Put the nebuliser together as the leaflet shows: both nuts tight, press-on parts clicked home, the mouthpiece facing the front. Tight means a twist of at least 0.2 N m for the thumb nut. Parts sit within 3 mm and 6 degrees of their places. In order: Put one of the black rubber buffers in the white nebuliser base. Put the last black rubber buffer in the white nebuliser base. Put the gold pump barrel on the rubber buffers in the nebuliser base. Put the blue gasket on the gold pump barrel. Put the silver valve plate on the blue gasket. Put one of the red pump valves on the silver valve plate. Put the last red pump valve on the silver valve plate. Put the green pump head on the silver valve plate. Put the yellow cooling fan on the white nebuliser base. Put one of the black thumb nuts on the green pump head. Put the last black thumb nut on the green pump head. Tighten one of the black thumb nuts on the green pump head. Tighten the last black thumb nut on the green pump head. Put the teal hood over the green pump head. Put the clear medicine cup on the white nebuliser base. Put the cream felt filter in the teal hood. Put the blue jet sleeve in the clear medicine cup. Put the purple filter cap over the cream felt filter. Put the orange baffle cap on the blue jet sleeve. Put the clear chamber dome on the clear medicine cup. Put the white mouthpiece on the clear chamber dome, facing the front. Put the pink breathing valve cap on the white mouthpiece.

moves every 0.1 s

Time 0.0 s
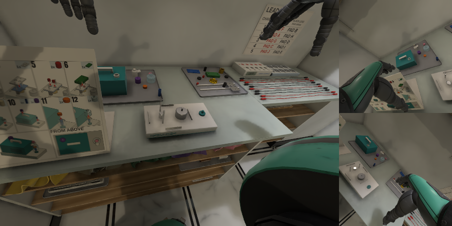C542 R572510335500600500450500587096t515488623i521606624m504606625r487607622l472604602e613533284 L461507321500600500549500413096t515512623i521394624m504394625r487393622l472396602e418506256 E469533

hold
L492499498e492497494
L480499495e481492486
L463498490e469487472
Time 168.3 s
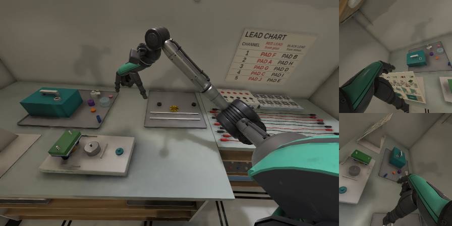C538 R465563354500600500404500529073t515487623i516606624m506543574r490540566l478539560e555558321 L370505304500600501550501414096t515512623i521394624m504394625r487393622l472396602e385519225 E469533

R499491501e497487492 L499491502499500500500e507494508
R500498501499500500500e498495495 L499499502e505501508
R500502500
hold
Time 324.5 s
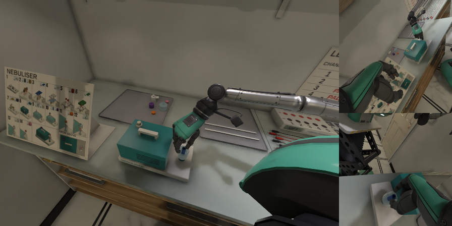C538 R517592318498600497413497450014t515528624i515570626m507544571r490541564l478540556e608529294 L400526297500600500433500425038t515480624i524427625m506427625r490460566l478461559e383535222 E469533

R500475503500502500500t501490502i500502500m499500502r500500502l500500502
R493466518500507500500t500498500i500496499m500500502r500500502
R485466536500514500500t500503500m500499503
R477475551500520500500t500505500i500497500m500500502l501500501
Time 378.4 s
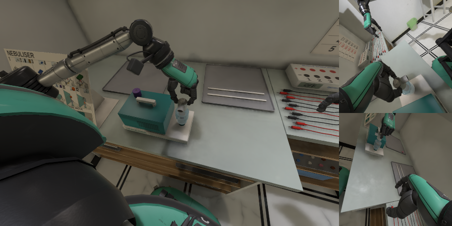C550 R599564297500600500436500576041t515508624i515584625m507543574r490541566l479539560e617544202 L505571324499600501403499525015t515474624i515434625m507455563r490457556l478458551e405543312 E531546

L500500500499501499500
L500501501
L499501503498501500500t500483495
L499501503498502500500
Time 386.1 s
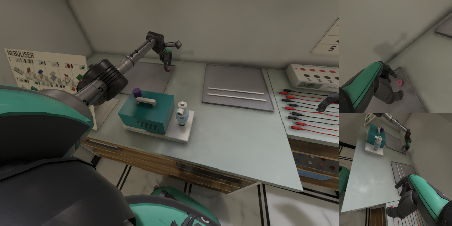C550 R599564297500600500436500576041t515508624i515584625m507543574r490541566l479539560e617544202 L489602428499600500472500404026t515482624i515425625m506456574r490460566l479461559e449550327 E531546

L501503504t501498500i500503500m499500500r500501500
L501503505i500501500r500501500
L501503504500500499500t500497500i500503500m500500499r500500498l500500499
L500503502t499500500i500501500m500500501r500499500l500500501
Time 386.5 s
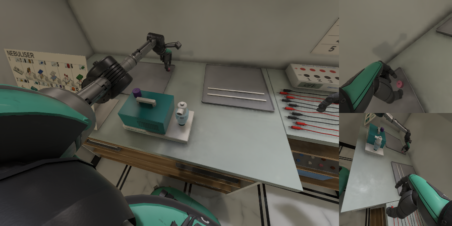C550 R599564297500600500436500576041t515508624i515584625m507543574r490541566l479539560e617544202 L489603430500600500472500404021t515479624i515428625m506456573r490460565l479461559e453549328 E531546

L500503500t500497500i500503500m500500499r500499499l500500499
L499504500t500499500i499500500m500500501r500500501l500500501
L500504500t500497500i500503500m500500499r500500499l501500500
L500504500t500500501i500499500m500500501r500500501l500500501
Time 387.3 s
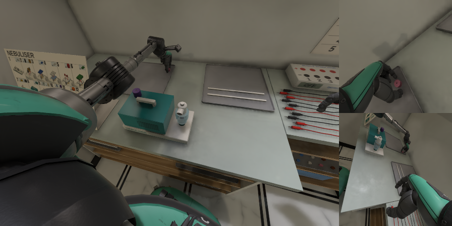C550 R599564297500600500436500576041t515508624i515584625m507543574r490541566l479539560e617544202 L489607430500600500472500404020t515478624i515429625m506457574r490460566l478461560e455549327 E531546

L500504500
L500500500
hold
hold
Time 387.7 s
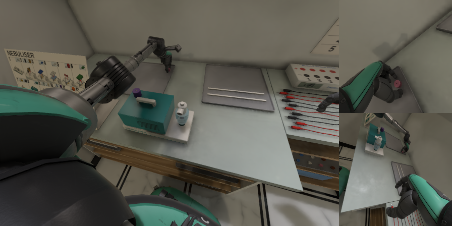C550 R599564297500600500436500576041t515508624i515584625m507543574r490541566l479539560e617544202 L489607430500600500472500404020t515478624i515429625m506457574r490460566l478461560e456549327 E531546

hold
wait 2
L500499499t500499500
L500498499t500495500i500504500
hold
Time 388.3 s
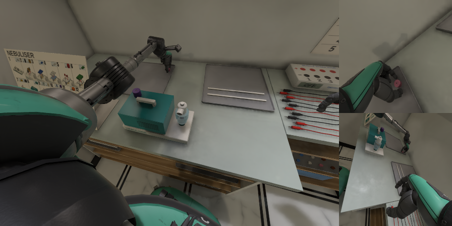C550 R599564297500600500436500576041t515508624i515584625m507543574r490541566l479539560e617544202 L489607430500600500472500404017t515475624i515430625m506457574r490460566l478461560e455549327 E531546

L500498500t500495500i500505500
Lt500496500i500505500
Lt500496500i500505500
Lt500496500i500505500
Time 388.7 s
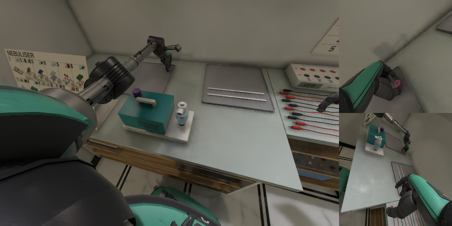C550 R599564297500600500436500576041t515508624i515584625m507543574r490541566l479539560e617544202 L489606430500600500472500404009t515470624i516435626m506457574r490460566l478461560e455549327 E531546

Lt500496500i500505500
Lt500498499i500503499
Lt500492497i501508497m500500498r500500498l501500498
Lt501487495i502513495m500500497r500500497
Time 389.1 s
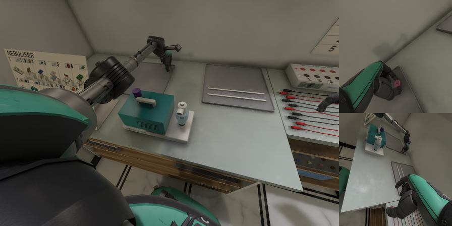C550 R599564297500600500436500576041t515508624i515584625m507543574r490541566l479539560e617544202 L489606430500600500472500404008t515469624i516437625m506456573r490460565l479461559e455549327 E531546

Lt501486496l501500497
L500497500m500500497r500500497
L500485499500501500500i502512496m500500497r500500497l501500498
L500470498500503500500m500500497l500500498
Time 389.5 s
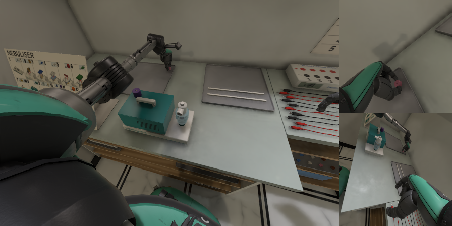C550 R599564297500600500436500576041t515508624i515584625m507543574r490541566l479539560e617544202 L489602430500600500471500404007t515469624i516438625m506456569r490460562l479461556e454549327 E531546

L500453494500510500500m500500497r500500497l500500498
L501441487500516500500
L503437475500522500500t502487496m500500497r500499497l500499498
L505442464499526500500
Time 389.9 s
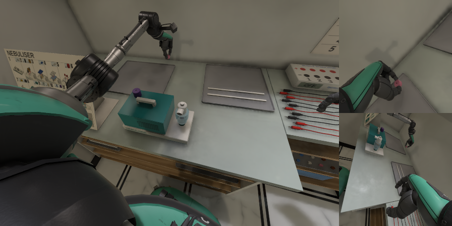C550 R599564297499600500436500576041t515508624i515584625m507543574r490541566l479539560e617544202 L490579423500600501449501414007t515469624i516438625m506456566r490459559l479460553e443546328 E531546

L506452452499530500500m500500497r500499498l500499498
L507462444498532500500e466499492
L507473439498533500500m500499498r499499498l500499498
L508480438498533499500
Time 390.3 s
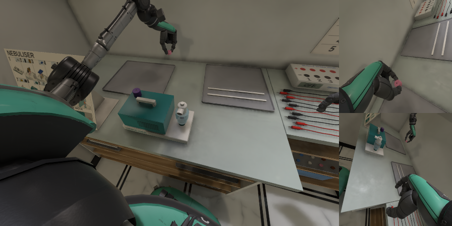C550 R599564297499600500436500576041t515508624i515584625m507543574r490541566l479539560e617544202 L494565400499600501417500444007t515469624i516438625m506456564r490458557l478459551e429546325 E531546

L508488438498533499500
L509492437498533500500
L509496436498534500500
L509498435498534500500
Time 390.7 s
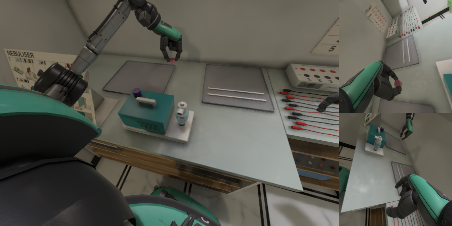C550 R599564297499600500436500576041t515508624i515584625m507543574r490541566l479539560e617544202 L497562374499600502401500488007t515469624i516438625m506455563r490458556l478458551e421548321 E531546

L509499434498533499500
L509499432498532499500
L510499430498530500500e493503495
L510500430498528500500
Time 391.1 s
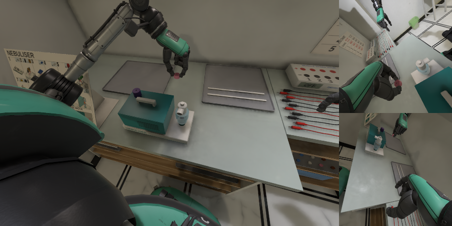C550 R599564297500600500436500576041t515508624i515584625m507543574r490541566l479539560e617544202 L502562346500600502405499531007t515469624i516438625m506455563r490458556l478458551e417550318 E531546

L509501433498524500500
L508502440498519500500
L506507458498512500500
L504512476499506499500
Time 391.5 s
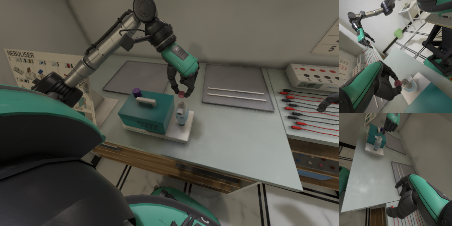C550 R599564297500600500436500576041t515508624i515584625m507543574r490541566l479539560e617544202 L504564325500600501415499552007t515469624i516438625m506455563r490458556l478458551e416552317 E531546

L502510491499502499500
L500505497
hold
hold
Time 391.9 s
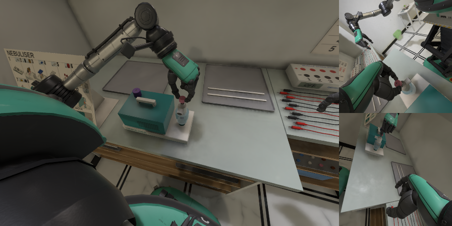C550 R599564297500600500436500576041t515508624i515584625m507543574r490541566l479539560e617544202 L505566324500600500415500553007t515469624i516438625m506455563r490458556l478458551e415553315 E531546

hold
L500501500499500500500
L500502500
L500504500499500500500
L500505500
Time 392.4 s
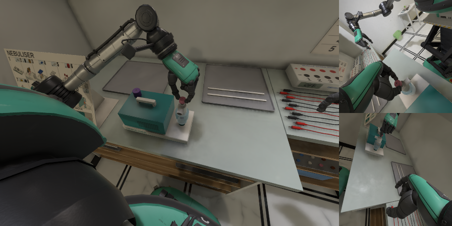C550 R599564297500600500436500576041t515508624i515584625m507543574r490541566l479539560e617544202 L505567324500600499415501553007t515469624i516438625m506455563r490458556l478458551e415553315 E531546

L500505500
L500505500
L500506500
L500506500
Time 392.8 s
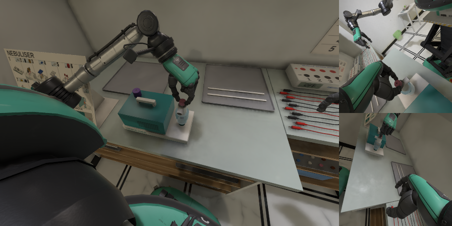C550 R599564297500600500436500576041t515508624i515584625m507543574r490541566l479539560e617544202 L505570324500600499415501553007t515469624i516438625m506455563r490458556l478458551e414554315 E531546

L500505499
L500505499
L500506500
L500507500
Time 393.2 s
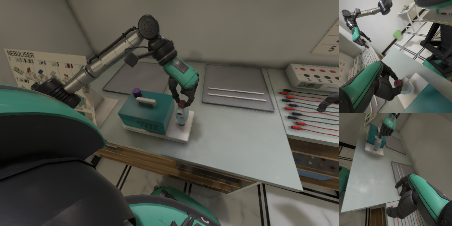C550 R599564297500600500436500576041t515508624i515584625m507543574r490541566l479539560e617544202 L505572324500600499415501553007t515469624i516438625m506455563r490458556l478458551e414554314 E531546

L500508500
L500499500
hold
Lt503486496i501511497r500499500
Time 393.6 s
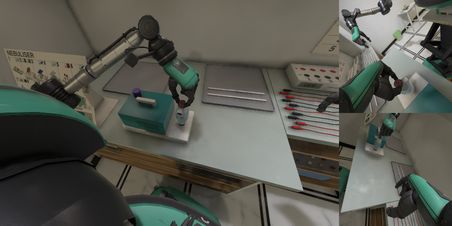C550 R599564297500600500436500576041t515508624i515584625m507543574r490541566l479539560e617544202 L505572324500600499415501553008t515469624i516438625m506455563r490458556l478458551e414554314 E531546

hold
hold
hold
hold
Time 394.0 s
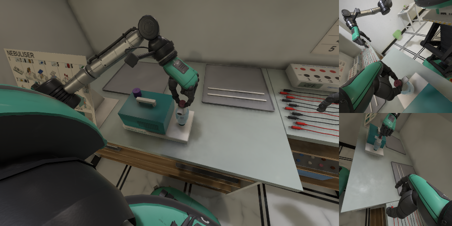C550 R599564297500600500436500576041t515508624i515584625m507543574r490541566l479539560e617544202 L505572324500600499415501553008t516469624i515438625m506455563r490458556l478458551e414554314 E531546

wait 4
L499499500t501490497i501509497
L499499501t501492498i501507498
L499499501t501493499i501505499
Lt501495499i501504499l500500501
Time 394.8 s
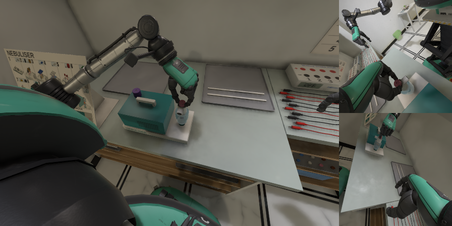C550 R599564297500600500436500576041t515508624i515584625m507543574r490541566l479539560e617544202 L505572324500600499415501553008t516469624i516437625m506455563r490458556l478458551e413554314 E531546

Li500504499m500500501r500500501
Lt500496499m500500502r500500502l501501502
Li500504499m500501503r500501502l501501502
Lt500497499r500501502l501501502
Lt500498499i500503499
Lt500499500i500501500m500499499r500499500l500500499
Lt500501500i500499500r500499499
Lt500501500i500499500
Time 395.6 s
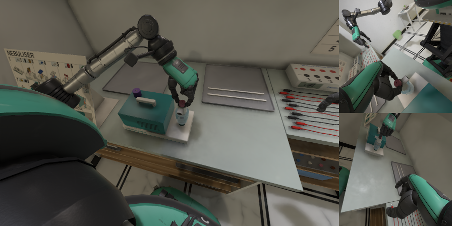C550 R599564297500600500436500576041t515508624i515584625m507543574r490541566l479539560e617544202 L505571324500600499415501553010t516470624i515435625m506455565r490458558l478459553e413554314 E531546

Lt500502500i500498500r500500499
Lt500503500i500498500
Lt500506500i500495500m500501501r500500501l500500501
Li500496500m500500502r500502503l500500503
Lm500503505r500503504l500501503
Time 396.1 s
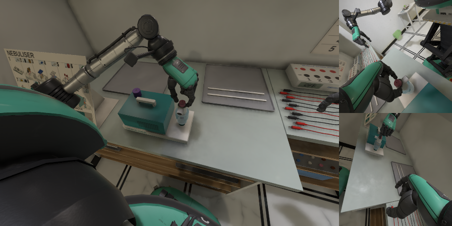C550 R599564297500600500436500576041t515508624i515584625m507543574r490541566l479539560e617544202 L504571324500600499415501553017t515475624i515431625m506456566r490458559l478460553e413554314 E531546

Lm500501507r500502504l500500502
L500498500m500500506r500501503l500500502
L500490500m500500502
L500479500m500500502r500500502
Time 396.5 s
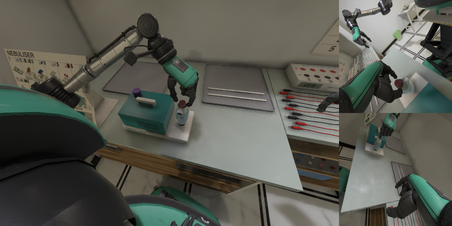C550 R599564297500600500436500576041t515508624i515584625m507543574r490541566l479539560e617544202 L505570324500600499415501553018t515476624i515429625m506457572r490461563l478460556e414554314 E531546

L500465500m500499502r500500502l501500502
L500455500m500499502
L500453500r500499501
L500458500r500499501l500501501
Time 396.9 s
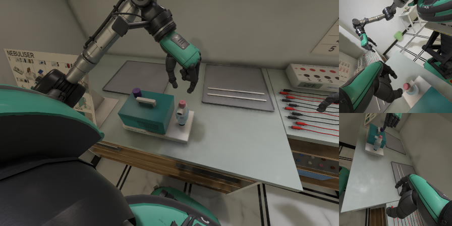C550 R599564297500600500436500576041t515508624i515584625m507543574r490541566l479539560e617544202 L504554324501600499415501553019t515476624i515429625m507457574r490461565l479460558e419550319 E531546

L500469500
L500479500
L500490500l500500501
L500496500
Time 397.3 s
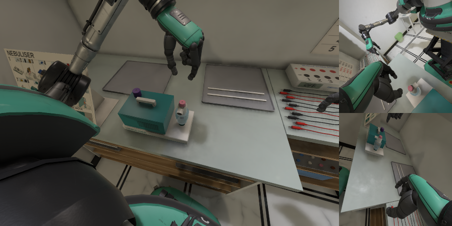C550 R599564297500600500436500576041t515508624i515584625m507543574r490541566l479539560e617544202 L504544324500600499415501553019t515476624i515429625m507457574r490460566l478461559e423547322 E531546

hold
L500500500
hold
hold
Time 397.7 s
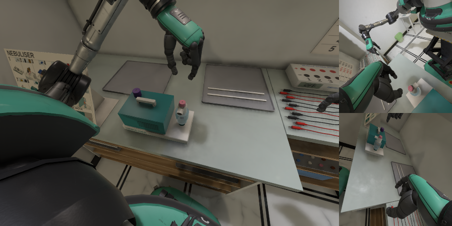C550 R599564297500600500436500576041t515508624i515584625m507543574r490541566l479539560e617544202 L504544324500600499415501553019t515476624i515429625m507457574r490460566l478461560e423547322 E531546

hold
hold
hold
hold
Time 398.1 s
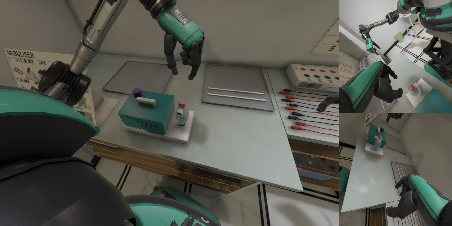C550 R599564297500600500436500576041t515508624i515584625m507543574r490541566l479539560e617544202 L505544324500600499415501553019t515476624i515429625m507457574r490460566l478461560e423547322 E531546

done
